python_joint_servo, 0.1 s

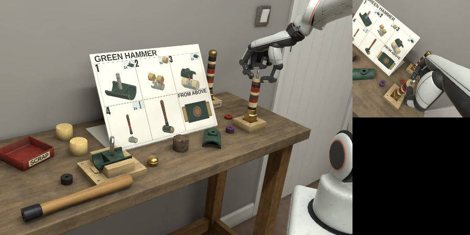R joints 67 -7 115 23 60 -79, 369 -383 175, 7 5 -100, 93 -37 5, 14, tips 25 41 154, 25 89 157, 9 64 91, -15 60 81, -31 59 74. Torso joints 430. Base. Camera 242 878 561, 28 -87 -41, -94 -34 7
arm.servo_j([1.161, -0.122, 2.004, 0.407, 1.043, -1.385])
arm.gripper.move(0.014)
arm.move_thumb(0.025, 0.041, 0.154)
arm.move_index(0.025, 0.089, 0.157)
arm.move_middle(0.009, 0.064, 0.091)
arm.move_ring(-0.015, 0.060, 0.081)
arm.move_little(-0.031, 0.059, 0.074)
torso.move(0.430)
base.move(0.000, 0.000, 0.000)

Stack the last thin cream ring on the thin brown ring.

arm.gripper.move(0.020)
arm.move_thumb(0.024, 0.036, 0.154)
arm.move_index(0.024, 0.095, 0.157)
arm.move_middle(0.009, 0.063, 0.094)
arm.move_ring(-0.015, 0.059, 0.084)
arm.move_little(-0.030, 0.059, 0.075)
base.move(0.000, 0.000, 0.001)
